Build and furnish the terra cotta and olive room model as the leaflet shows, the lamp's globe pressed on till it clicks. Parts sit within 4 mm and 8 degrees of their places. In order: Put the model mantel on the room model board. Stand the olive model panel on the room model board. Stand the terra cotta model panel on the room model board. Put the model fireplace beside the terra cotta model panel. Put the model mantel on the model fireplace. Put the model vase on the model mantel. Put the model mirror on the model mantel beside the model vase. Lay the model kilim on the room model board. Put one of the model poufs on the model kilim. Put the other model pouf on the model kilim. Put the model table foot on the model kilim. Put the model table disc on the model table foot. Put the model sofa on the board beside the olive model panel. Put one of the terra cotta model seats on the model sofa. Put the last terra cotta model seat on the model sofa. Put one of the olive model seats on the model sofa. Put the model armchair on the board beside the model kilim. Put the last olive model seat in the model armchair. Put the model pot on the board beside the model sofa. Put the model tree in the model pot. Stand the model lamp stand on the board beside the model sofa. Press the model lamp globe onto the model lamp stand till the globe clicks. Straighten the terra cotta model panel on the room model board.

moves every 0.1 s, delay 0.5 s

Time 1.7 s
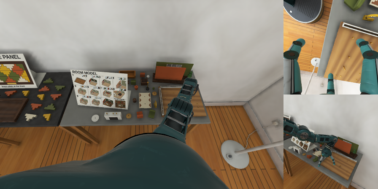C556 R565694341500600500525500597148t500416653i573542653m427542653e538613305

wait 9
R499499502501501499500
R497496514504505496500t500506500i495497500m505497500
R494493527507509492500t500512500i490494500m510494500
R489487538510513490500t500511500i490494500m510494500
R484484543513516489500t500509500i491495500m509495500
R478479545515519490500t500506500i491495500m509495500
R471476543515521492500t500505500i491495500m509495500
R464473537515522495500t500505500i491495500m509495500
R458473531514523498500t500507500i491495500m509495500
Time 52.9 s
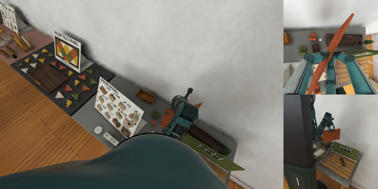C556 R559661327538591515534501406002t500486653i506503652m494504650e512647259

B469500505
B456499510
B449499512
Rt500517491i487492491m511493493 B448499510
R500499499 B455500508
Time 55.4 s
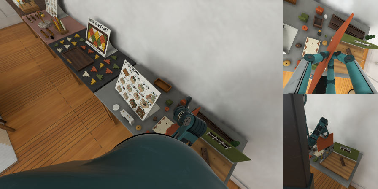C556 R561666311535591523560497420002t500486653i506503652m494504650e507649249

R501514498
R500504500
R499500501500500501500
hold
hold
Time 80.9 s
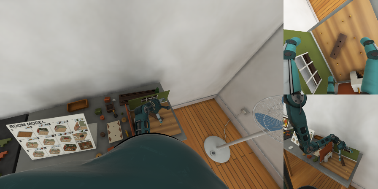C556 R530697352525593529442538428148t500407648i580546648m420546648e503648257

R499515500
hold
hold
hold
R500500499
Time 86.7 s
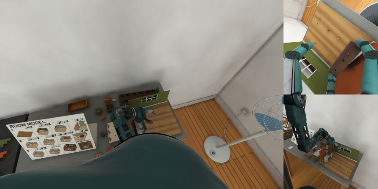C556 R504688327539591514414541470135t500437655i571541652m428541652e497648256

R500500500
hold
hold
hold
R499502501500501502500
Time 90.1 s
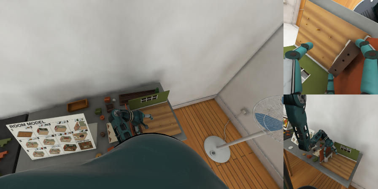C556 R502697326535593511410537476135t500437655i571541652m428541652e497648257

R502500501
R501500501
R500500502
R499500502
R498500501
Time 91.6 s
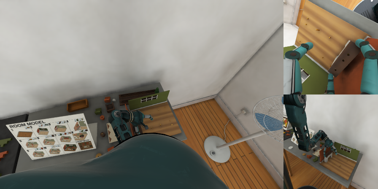C556 R502698325536593511410537476132t500437655i569540652m431540653e497648256

R499504502
R500505502
R500506502
R500506501i481489503
R500507501
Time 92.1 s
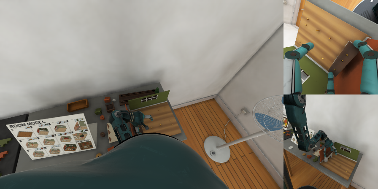C556 R502698325535593511410537476127t500439655i567539653m433539653e497648256

R501507500
R501500501
hold
hold
hold
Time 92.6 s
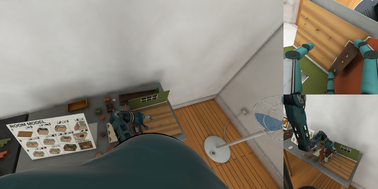C556 R502700326535593512410537476127t500439655i567539653m433539653e497648257

hold
hold
R500502500t500499499i482489503m517490503
Rt500491499i490494503m509495502
Rt500480497i502501500m497502499
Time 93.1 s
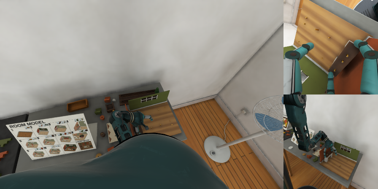C556 R502700325535593511410537476128t500439655i567539653m433539653e497648256

R501499500t500476496i509505498m491505497
R501490500i510506497m490506497
R501481500500501500500t500491498i509505497m490506497
R504476498504503503500t500496499i503502499m497502499
R508476495509506506500
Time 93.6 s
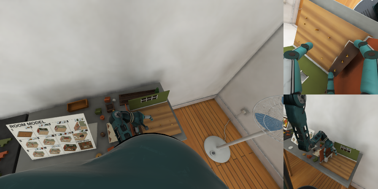C556 R502700325535593511410537476135t500429654i568539653m433539653e497648256

R514481491513511509500t500500499i498499500
R520487489514515512500t500501500
R526494487513520513500
R529500486512524512500
R529505485510526511500
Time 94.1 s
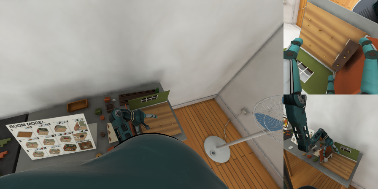C556 R504690324531594516408534483148t500411650i578545650m423545650e499649253

R529508484509527510500
R529508485508528509500
R529508485507528508500
R527509486506527507500
R524509486505525506500
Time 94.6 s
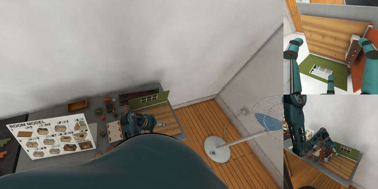C556 R517688317519594529404511526148t500412650i576544650m423544650e503649242

R521508488505523505500
R518507490504520504500
R510504494502512502500
R503501498
hold
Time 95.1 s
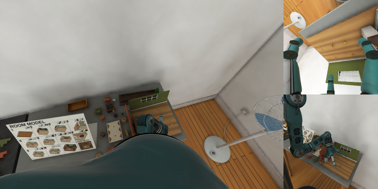C556 R532692309520592532429491570148t500412650i576544650m423544650e502649238

hold
R500502500
R500509500e500508501
R500517500e500517501
R500523500e500521500
R500524500e500521500
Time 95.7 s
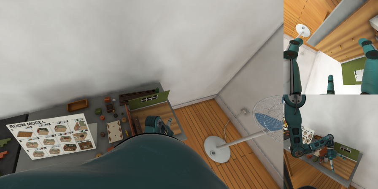C556 R537694306523592532445486582148t500412650i576544650m423544650e501649238

R500524500e500521500
R500522500e500521500
R500519500e500521500
R500514500e500521501
Re500513501
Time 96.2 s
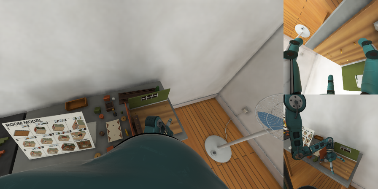C556 R537696306523592532445486582148t500412650i576544650m423544650e501649238

hold
hold
R500501500
hold
R499500501501501500500t500503502i500500501m504498502
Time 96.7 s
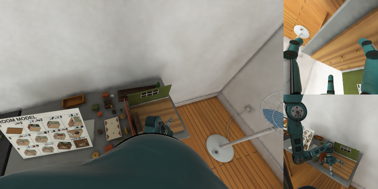C556 R537694306523592532444486582148t500412650i576544650m423544650e501649238

R495495505506504501500t500509502i495497502m509495502
R491490509512507502500t500512502i491495503m512493502
R488487512517511504500t500510501i490494502
R486483515520513505500t500505500i491495501m509495500
R486479518521516507500t500504500i490494500m510494500
R486477521522518509500t500507500i490494500m510494500
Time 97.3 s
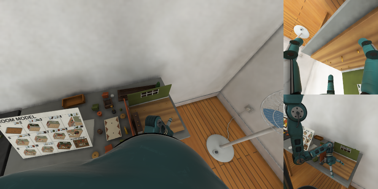C556 R537694307524591533446484582148t500413651i576544650m425544651e501649238

R487476523522519510500t500507500i491495500m510494500
R488475523520520511500t500508500i490494500m510494500
R486474524519521513500t500507500i490494500m510494500
R484475524518521515500t500507500i490494500m510494500
R480476523517521516500t500508500i490494500m510494500
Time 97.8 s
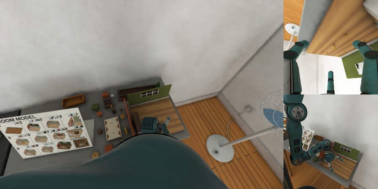C556 R530684316527578556470452582124t500427653i561535653m442534653e501648235

R475476522516521517500t500509500i490494500m510494500
R470477522514521519500t500509500i490494500m510494500
R468479521512521520500t500509500i490494500m511494500
R466481520509521521500t500510500i489494500m511494500
R464482520506521522500t500512500i489494500m511494500
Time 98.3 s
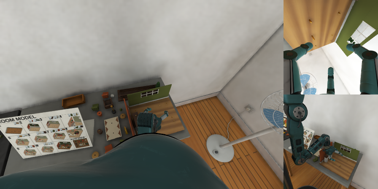C556 R522670329537562569514423562094t500439653i546527653m456525653e503649241

R461484519503522522500t500512500i489494500m510494500
R458488519500522521500t500513500i490494500m505497500
R454493519496523520500t500513500i495497500m504497500
R451498518493523520500t500514499i496498499
R452502516493523520500t500503498i495497498m505497498
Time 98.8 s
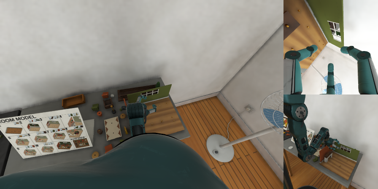C556 R505658341543561567561426529060t500453653i531518653m472516653e500648257

R454507514493524519500t500505497i490494496m509495496
R460515513493524518500t500501500i501500500m501500500
R468522512493524518500t500505500i498499499m504498499
R477529509492524516500t500508498i494497497m507496497
R485535507491524514500t500511496i488493494m512493494
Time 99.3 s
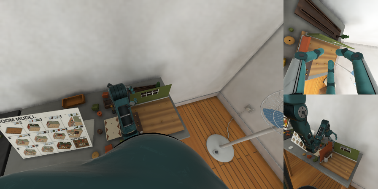C556 R480655350541580544590456497032t500474653i521512652m480512653e490642278

R492538504492522512500t500498501i503502502m495503502
R497539501492520510500t500495503i508505504m490506504
R502538498492518508500
R505536497492515506500
R504532497493510503500i502501501
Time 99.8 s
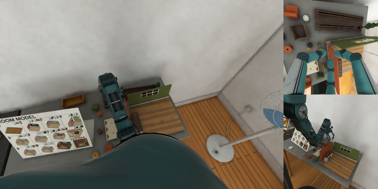C556 R461666356527595515589481459015t500481650i513508649m488507649e485637286

R503527498495506501500
R502516499
hold
hold
R500500500500500500500
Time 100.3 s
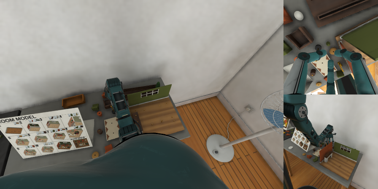C556 R460686355513599492574484434027t500477652i519511652m481511652e487637287

R500500500
R500502500
R501512500
R502524500
R502529500
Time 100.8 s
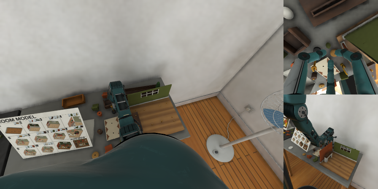C556 R460692355513599488571483432028t500477652i519511652m481511652e488636288

R501527500
R500523500
R499517501
R499509501
hold
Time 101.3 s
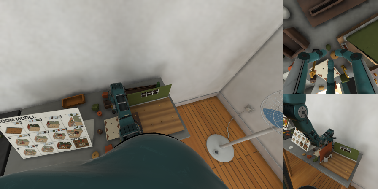C556 R461699355513598488571482432028t500477652i519511652m481511652e488636288

hold
R500500499
hold
hold
R500501500t500505500i495497500m504498500
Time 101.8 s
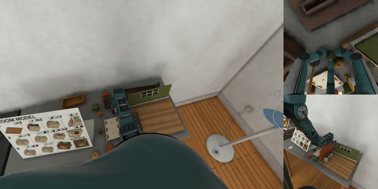C556 R461708355513598488571482432028t500477652i519511652m481511652e487636289

Rt500511500i491495500m509495500
R501500500t500503499i496498499m503498499
R501499500t500506497i492495496m508495496
Rt500508495i488493493m512493493
R500501499t500509496
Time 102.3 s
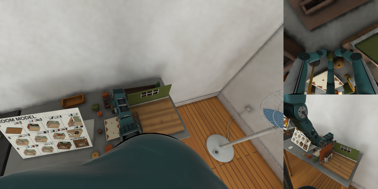C556 R461708355513598488571483432028t500477652i519511653m481511652e487636288

R500500499
R500497500m510494495
R500487500i491495495
R500477500m510494495
R500468500
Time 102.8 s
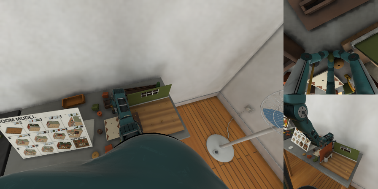C556 R461708355513598488571483432015t500484651i513508652m486508651e488636288

R500461501
R497453505504498501500
R495448509509496502500
R497447506510495503500i493495497m510493495
R503447501509496503500m510493495
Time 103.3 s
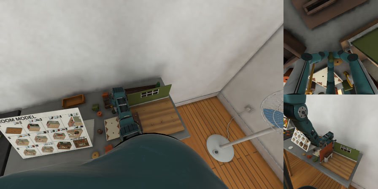C556 R461701355513599488571483432013t500484651i511506651m487508651e488637287

R512451496508497503500i493495496m509493494
R521458491508498504500i493495496m509493495
R531471484506500503500i493495496m509493495
R539483476504501502500i493495496m509493495
R542496471501503502500i493495496m509492495
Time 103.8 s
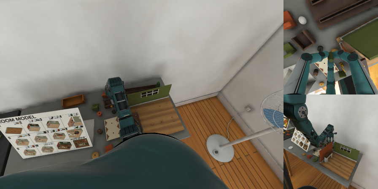C556 R460674358509600502575494435013t500485651i512507651m487508651e489638286

R541507468499504501500i493494496m509492495
R536516469496504500500i493494496m509492495
R530523471493503500500i493494496m508492495
R521529478490502500500i492494495m508492494
R512532484488501499500i492494495m508492494
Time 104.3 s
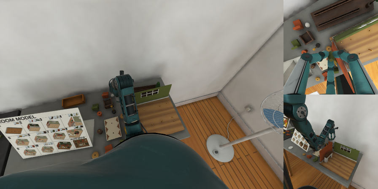C556 R474657349503599515576507435012t500485651i512507651m487507651e497643277

R505531491491501499500i492494495m508492494
R502527496i493494495m508492495
R501516498499500500500i493494495m508492495
Ri493494495m508492495
R500500500i493494496m508492495
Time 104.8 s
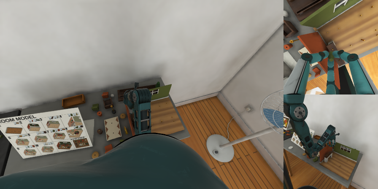C556 R490669334503600503572500431012t500485651i512507651m487507651e502647265

Ri493494496m508492495
Ri493494496m508492495
Ri493493496m507492496
R499501500500500499500i493493496m507492496
R498503501500500498500i493493496m507492496
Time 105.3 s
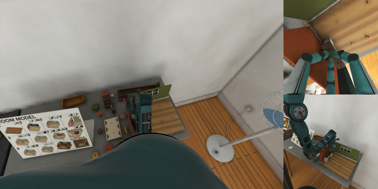C556 R491678332503600497572496431012t500485651i512507651m487507651e502648262

R497504502500500497500t500507497i492493496m507492495
R498504503i492493496m507492495
R499505502i492493495m508492495
R500505500i492493495m507492495
R500504500i492493495m507492495
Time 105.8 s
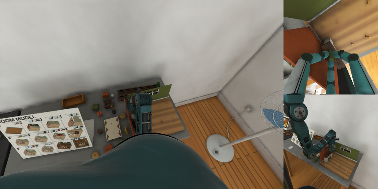C556 R491678332504600497572495431012t500485651i512507651m488507651e502647262

R500504500i492493495m507492495
R500505500i492493495m507492495
R500507500i492493495m507492496
R500500500i492492495m507492496
R500499499i491492494m506492496
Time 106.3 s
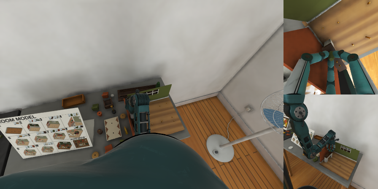C556 R490681333506600497572493431012t500485651i512507652m488507651e502648262

Ri491492494m507492495
Ri491491494m507492495
Ri490491494m507492496
Ri490491494m507492496
R500501499i490491494m507492496
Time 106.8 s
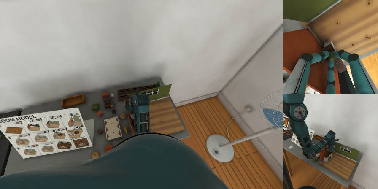C556 R490681333506600497572493431013t500485651i513508652m487507651e502648262

R500502497502500499500t500506497i491492495m505494497
R500502496503500499500t500505498i493493496m503495498
R500501497i492492495m504495497
R501500498i492492495m504495497
Ri492492495m504495497
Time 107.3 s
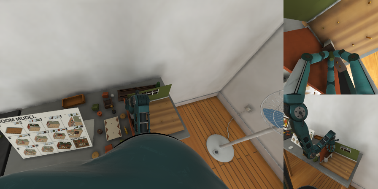C556 R490681333506600497572493431014t500485651i514508652m487507651e502648261

R502501499t500507497i491491494m505494497
R502501500i489490493m507493496
Rt500508496i489489493m507493495
R501500501i489489493m507493495
R500500501i489489493m507493496
